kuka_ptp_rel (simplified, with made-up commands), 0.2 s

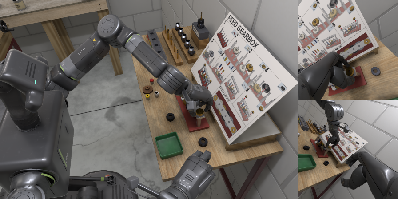R joints 88 70 -60 118 -91 42 -173, 518 -190 166, 37 34 -86, 64 58 50, 51, tips 15 14 124, 23 79 126, 6 79 125, -10 40 66, -21 39 59. L joints 130 17 -114 87 83 -71 82, 601 54 108, 0 0 -100, -98 -20 0, 23, tips 15 -21 124, 15 -73 126, 7 -44 74, -10 -40 66, -22 -39 59. Torso joints 185. Base. Camera 404 -448 782, 2 67 -74, 98 -14 -10

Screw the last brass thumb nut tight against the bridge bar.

R: PTP_REL {A1 0.32, A2 -0.07, A3 0.15, A4 0.03, A5 0.05, A6 0.30, A7 0.16}
L: PTP_REL {A1 0.42, A2 -7.04, A3 -1.88, A4 -7.17, A5 4.35, A6 -10.72, A7 15.65}
L: SET_little({little_x 1.0, little_y 0.0, little_z 0.7})
SET_torso({t1 -1.6})
